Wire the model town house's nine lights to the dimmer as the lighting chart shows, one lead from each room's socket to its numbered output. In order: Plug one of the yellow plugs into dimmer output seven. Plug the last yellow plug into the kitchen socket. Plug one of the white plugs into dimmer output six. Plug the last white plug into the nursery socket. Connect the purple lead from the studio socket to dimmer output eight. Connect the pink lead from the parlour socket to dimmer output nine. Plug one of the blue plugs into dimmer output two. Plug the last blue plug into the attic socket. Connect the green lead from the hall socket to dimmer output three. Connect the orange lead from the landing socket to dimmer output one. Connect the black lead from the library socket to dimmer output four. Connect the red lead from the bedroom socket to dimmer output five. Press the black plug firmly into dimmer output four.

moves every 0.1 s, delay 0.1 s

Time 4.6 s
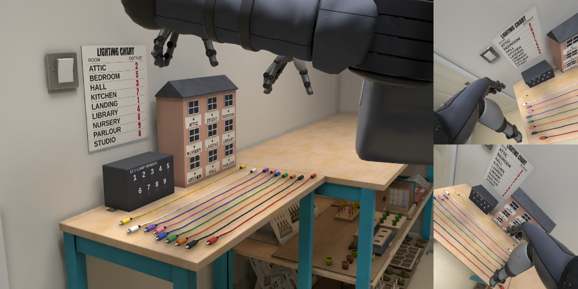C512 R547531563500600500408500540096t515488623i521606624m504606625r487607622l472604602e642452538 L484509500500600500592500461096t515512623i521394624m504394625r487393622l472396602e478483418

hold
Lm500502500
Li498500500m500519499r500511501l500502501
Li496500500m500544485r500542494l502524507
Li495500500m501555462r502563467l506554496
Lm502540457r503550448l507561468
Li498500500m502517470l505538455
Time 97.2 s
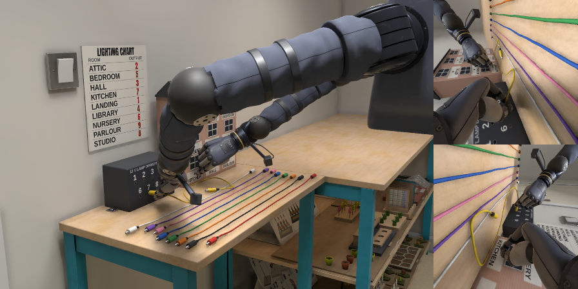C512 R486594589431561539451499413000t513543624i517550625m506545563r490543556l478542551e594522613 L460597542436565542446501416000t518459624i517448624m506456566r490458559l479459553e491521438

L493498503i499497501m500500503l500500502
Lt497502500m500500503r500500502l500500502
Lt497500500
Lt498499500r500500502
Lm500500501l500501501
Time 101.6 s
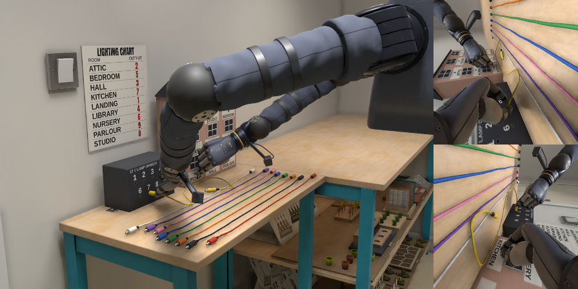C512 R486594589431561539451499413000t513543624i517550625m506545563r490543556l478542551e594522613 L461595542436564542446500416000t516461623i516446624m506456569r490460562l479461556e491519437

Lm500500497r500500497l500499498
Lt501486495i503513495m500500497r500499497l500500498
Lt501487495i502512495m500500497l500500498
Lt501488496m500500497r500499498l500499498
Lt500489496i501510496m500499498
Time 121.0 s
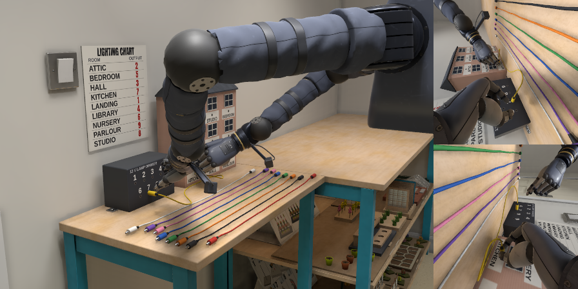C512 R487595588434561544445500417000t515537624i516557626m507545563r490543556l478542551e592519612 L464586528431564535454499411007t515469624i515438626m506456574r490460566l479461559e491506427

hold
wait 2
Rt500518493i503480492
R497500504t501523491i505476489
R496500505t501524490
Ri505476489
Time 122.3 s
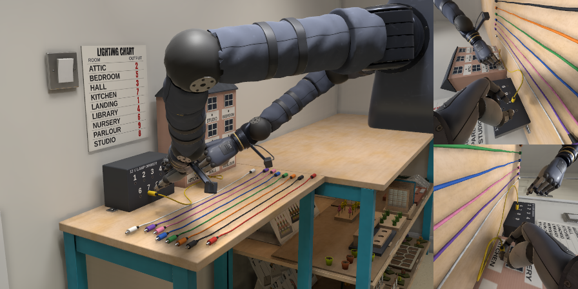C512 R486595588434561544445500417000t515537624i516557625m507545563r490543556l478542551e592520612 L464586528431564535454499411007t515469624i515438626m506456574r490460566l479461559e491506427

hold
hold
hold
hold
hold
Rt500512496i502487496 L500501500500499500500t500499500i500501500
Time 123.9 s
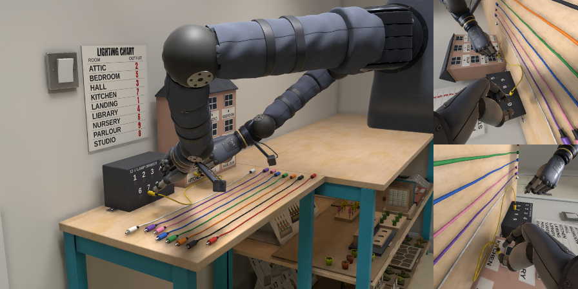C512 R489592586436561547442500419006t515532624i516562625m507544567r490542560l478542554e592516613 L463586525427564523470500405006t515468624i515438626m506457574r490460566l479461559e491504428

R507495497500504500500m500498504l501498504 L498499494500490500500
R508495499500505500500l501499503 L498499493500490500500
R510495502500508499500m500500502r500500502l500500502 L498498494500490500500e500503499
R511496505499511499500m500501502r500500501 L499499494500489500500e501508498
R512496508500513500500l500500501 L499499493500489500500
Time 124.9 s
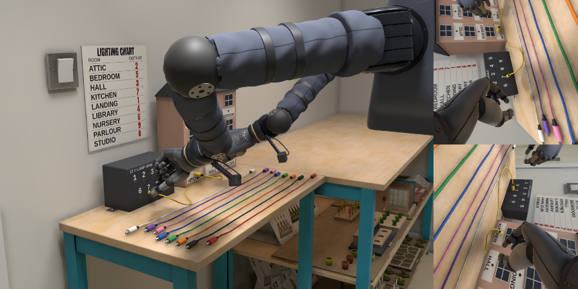C512 R503587594460562568413500450006t515532624i516562625m506543574r490540566l479539559e594511616 L461586516424564492510500401006t515468624i515438626m506457574r490460566l479461559e491508429

R515496516500518500500 L498500493500489500500
R515497516500518500500 L498500493500488500500
R514498517500518500500 L498500494500488500500
R511499516500517500500e496502498 L498501495500489500500
R508499515500516500500 L497502495499490500500
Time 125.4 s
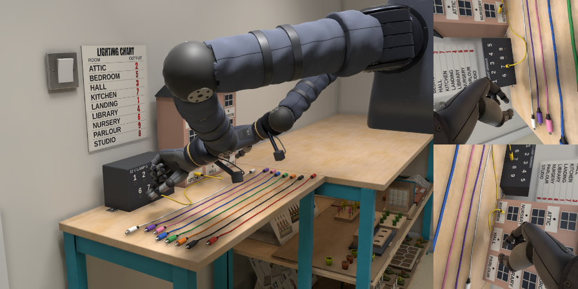C512 R512585603485563577402499482006t515532624i516562625m506543574r490540566l479539559e595512616 L460586511428565476532500405006t515468624i515438626m506457574r490460566l479461559e490510432

R507499514500515499500 L497502495499490500500
R507501512500515499500 L496502495500489501500e498502512
R508504512500515500500 L496505494500487500500
R509506513500515500500 L495507494500486500500
R510509514500515500500 L493509494500486500500
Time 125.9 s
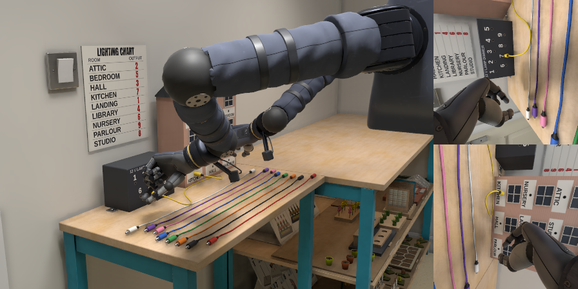C512 R517586611508563577401499511006t515532624i516562625m506543574r490540566l479539559e593514614 L458588507435564460552500415006t515468624i515438626m506457574r490460566l479461559e489513437

R510509513499515500500 L492509494500486500500
R510510512499515500500 L492509493500485500500
R509510511500515500500 L492510493500485500500
R509511510500514500500e494508494 L492510494500487500500
R508510511500512500500 L492510495500488500500e500506513
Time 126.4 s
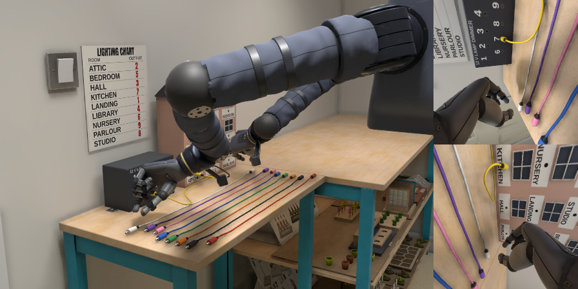C512 R524592617530564571408500539006t515532624i516562625m506543574r490540566l479539559e591520612 L454593503448565444574500432006t515468624i515438626m506457574r490460566l479461559e489518444

R506509509500510500500 L493509496500489500500
R505507507500508500500 L495507497500491500500
R504504505500506500500 L498505498500494500500
R502503503500504500500 L499503499500497501500
R501501501 L499501499
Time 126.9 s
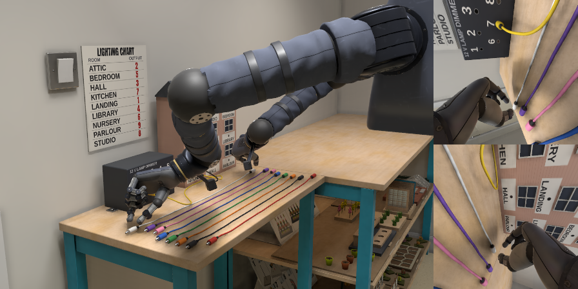C512 R527596621541564565416500554006t515532624i516562625m506543574r490540566l479539559e590523610 L452597501459565436584500445006t515468624i515438626m506457574r490460566l479461559e490522450

L500500500500499500500
L500499500
hold
R500500500
R499502498 L499500499
R498505496500499500500 L497500497
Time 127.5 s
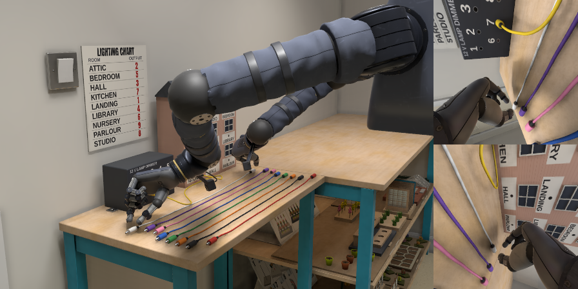C512 R527596622542564565416500554006t515532624i516562625m506543574r490540566l479539559e590523609 L452597501459565435585500447006t515468624i515438626m506457574r490460566l479461559e490522450

R498508495500498500500 L497503498
R499509496 L498506499
R500508499 L500506500
R500507500 L500505500
R500505500 L500505500
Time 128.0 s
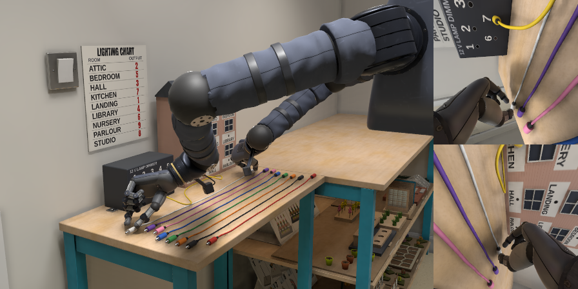C512 R526600620540564565415500553006t515532624i516562625m506543574r490540566l479539559e589526608 L451599500459565435585500447006t515468624i515438626m506457574r490460566l479461559e490523450

R500504501 L500504499
L500503499
R500501500
L500500499
hold
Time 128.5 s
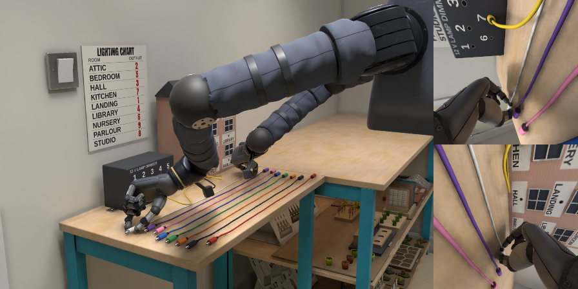C512 R526602620540564565415500553006t515532624i516562625m506543574r490540566l479539559e588527607 L451601500459565435584500447006t515468624i515438626m506457574r490460566l479461559e490524450

L500500500
hold
Rt500503500i500497500 Lt500497500i501505500
Rt500504500i500496500 Lt500496500
Lt500496500i501506500
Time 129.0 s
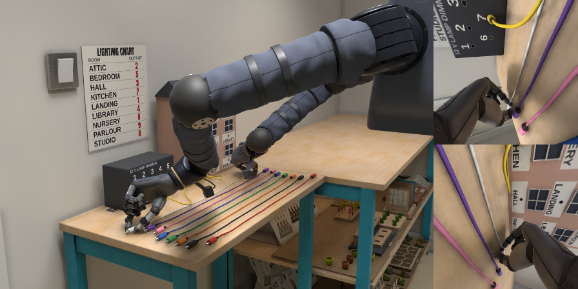C512 R526602620540564565415500553004t515533624i516562625m506543574r490540566l479539559e588527607 L450601500459565435584500447003t515467624i516441626m506457574r490460566l479461559e490524450

Rt500504500i500495500 Lt500496500i500504500
Rt500499500i501495500 Lt500497499i500504498
Rt501503499i501496499 Lt501494498i501507497m500500497r500500497l500499498
R500501500t501507498i501493497m500500497r500500497l500500498 Ll501500497
Ri501494497l501500497 Lt500492498i501508498m500500497r500500497l501500497
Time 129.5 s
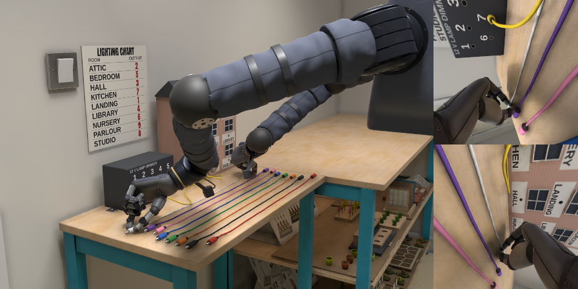C512 R526602620540564565415500553001t515535624i516558626m506543574r490540566l479539559e588527607 L451601500459565435584500446000t515465624i516444625m506456572r490460564l478461558e490524450

Rt501508498i501493498m500500497r500500497 Lm500500497r500500497l501499498
Rm500500497r500500497l501501498 Lt501492498m500500497l500500498
Rm500500497r500500497l500500498 Lm500500497r500500497l500500498
Rm500500497r500500497l500500498 Lm500500497r500499497l500500498
Lm500500497l500499498
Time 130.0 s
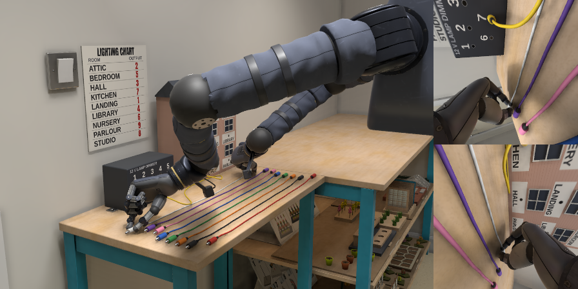C512 R526602620540564565415500553000t515536624i516558626m506544569r490540561l479540555e588527607 L451601500459565436584500446000t515465624i516444626m506456568r490460560l479461554e490524450

Rm500500497r500501498l500501498
hold
Lm500499499r500499499l500499499
Rm500501498r499501499l500501499
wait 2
Lt501496499i501504499
L500501500t499500500i500501500
Lt500502500i500499500
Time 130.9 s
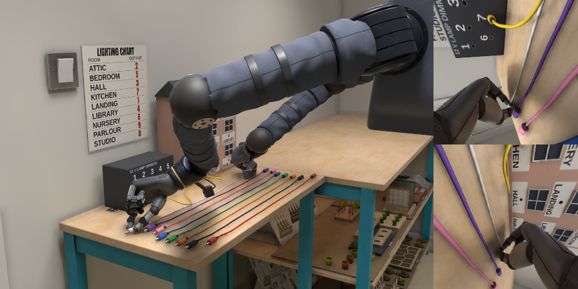C512 R526602620540564565415500553001t515536624i516558626m506545565r490542558l478542552e588527607 L451601500459565435584500446000t515465624i516444626m506455565r490458558l478459552e490524450

L499501500t500503500i499497500
Lt501504500i500496500
hold
Lt500501500i499497500m500500502r500500502l500500502
Lt500499500m500502504l500501504
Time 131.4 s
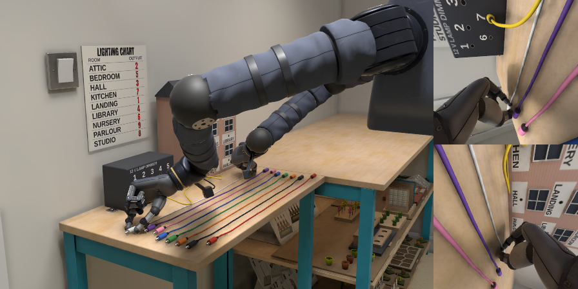C512 R526602620540564565415500553001t515536624i516558626m506545565r490542558l478542552e588527607 L450602500459565435585500447007t515469625i516440626m506455565r490458558l478459552e491525450

Lm500501503r500503504
L501501501m500502505r500503504l501502504
L501502501
L500501501m500501504r500500502l501501503
Li500501500m500500502r500500502l500500502
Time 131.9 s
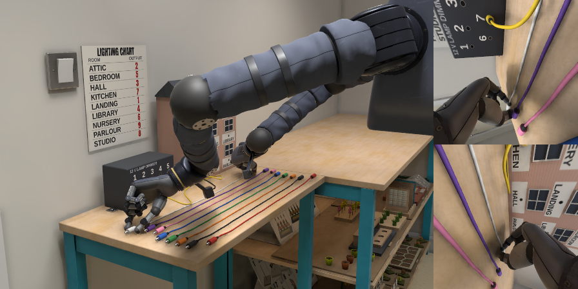C512 R526602620540564565415500553001t515536624i516558626m506545565r490542558l478542552e588527607 L451602500459565435584500447006t515468625i515438626m506458571r490461563l479461558e491525451

Li500501499m500499502r500499501
Lr500499501
Lr500499501
Lt500499500
Lt500494500i500504501r500500501
hold
Lt501494500i501506500
Lt501497499i501505498
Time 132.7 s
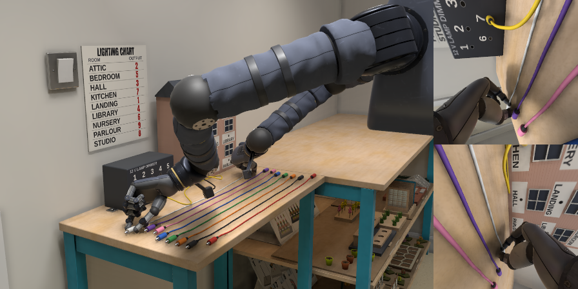C512 R526602620540564565415500553001t515536624i516558626m506545565r490542558l478542552e588527607 L451602500459565436584500446001t515465625i515441626m507457574r490460566l479461560e491525451

Lt501493498i502509497m500500499r500499498l500500498
Lt501494498i501507498m500500497r500500497
L500501500i501506498r500500497l501500497
Lm500500497r500500497
Lm500500497l500499498
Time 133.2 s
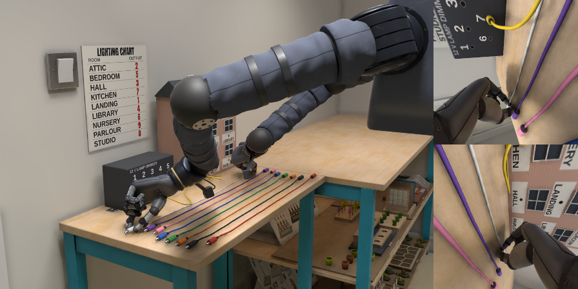C512 R526602620540564565415500553001t515536624i516558626m506545565r490542558l478542552e588527607 L450602500459565435584500447000t515464625i516442626m507457571r490460563l479461557e491525451

Lr500499498
Ll500499499
Li501507498m500499499l500500499
Lt500493498i501508498m500499498r500499498l500500498
Lt501492497m500499498
Li501509497m500500498r499499498l500499498
Lm500500498
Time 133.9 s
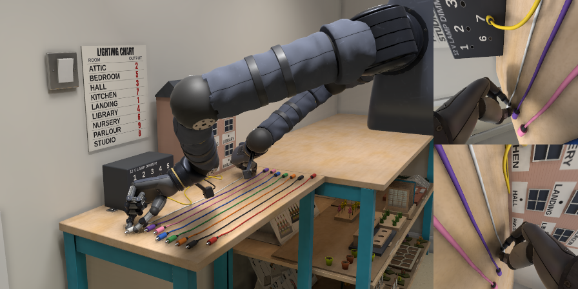C512 R526602620540564565415500553001t515536624i516558626m506545565r490542558l478542552e588527607 L451602500459564435584500447000t515464625i516442626m507456567r490458559l478460554e491525451

hold
R500500500t502509497i502491497r500501499 Lt501490497i502510496r500500499
R500498501t502511497i502489496m500500499l500500499 L500499500t501489497i502512496m500500498r500499498l500500499
R499496501499499500500r500501498 L500497500499500500500t502488497
R499492501t501508498i501492498 L500493500499501500500t502490497i502510497l500499499
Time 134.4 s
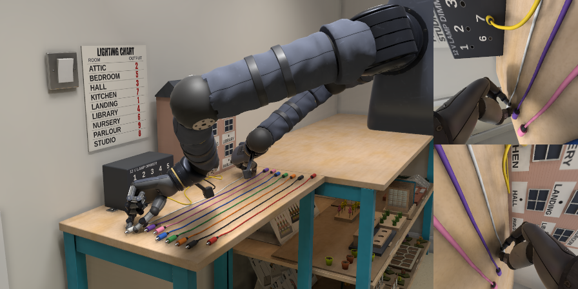C512 R526602620540564565415500553000t515536624i516558625m506545564r490542557l478542552e589527607 L451602500459565435584500446000t515464624i516442626m507455565r490458557l478459552e491525451

R500489501500498500500t500505499i500496499m500499500r500500501 L500490500t501493498i501507498
R500488500m500499502l501499501 L500488500500501500500t501495498i501506498m500500501r500501501l501500501e498491497
R500489499500498500500r500499502l501499502 L501488501500502500500m500500502r500501502l501501502
R499491498500497500500i501495498m500500502 L502490503500503500500
R498492497500497499500 L502492504500503500500m500500502
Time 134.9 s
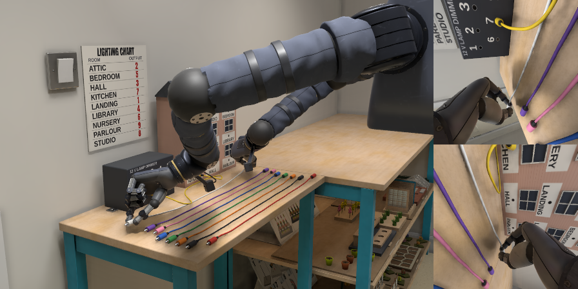C512 R526596620538565566413500550000t515536625i516558626m506544565r490542558l479541552e590523610 L451597500458564436583499444001t515465624i516442626m507455564r490458558l478459552e490521449

R497493495500496499500 L502493505500504500500
R497494492500494500500e499493502 L503494506500506500500
R497494491500492500500 L505495505501508501500
R495493490500491500500 L506495505501510501500
R495493488500489500500 L507495506501512501500
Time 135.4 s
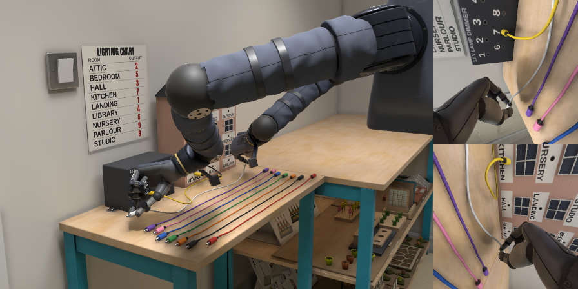C512 R524593617532564570409501541000t515536625i516558625m506544566r490542559l479541553e590520611 L452593503451564441577500436001t515465624i516442626m507455566r490458558l478459553e489519447

R495492487500487500500 L507495507501513501500
R494491487500485500500 L507495507502515500500e500491488
R494491487499484500500 L506494507502516500500
R494491487499484500500 L506494507502517501500t501493498r500500501
R494491487500484500500 L507495506502518501500
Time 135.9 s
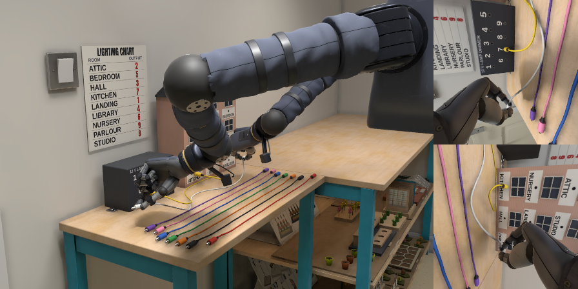C512 R520588610513564575401501516000t515536625i516558625m506544566r490542559l479541553e593516614 L455590508437565458557503418001t515465624i516442626m507455566r490458558l478459553e489515440

R494491487500483501500e507488507 L507495506502518501500
R494491487500483501500 L506495506502517501500e503493482
R494492487500483500500 L505496505502517501500
R494492487499483500500 L505497506502517501500
R495493488499484500500 L505500505502516500500
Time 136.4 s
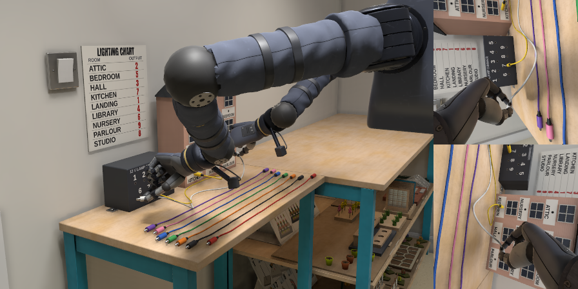C512 R515583603487564576401500483000t515536625i516558625m506544566r490542559l479541553e597509617 L458587512425564484527507404001t515465624i516442626m507455566r490458559l478459553e491512430

R494492488500486500500t501506498r500500501l500500501 L504500505502515500500t501494499
R494493488500487500500 L503501505502514500500t501493498e503496489
R493492490500487500500m500500501 L502502504502514500500t501494498
R492493490500486500500 L502503506503514500500
R492494489499486500500e502489502 L502504508503513499500
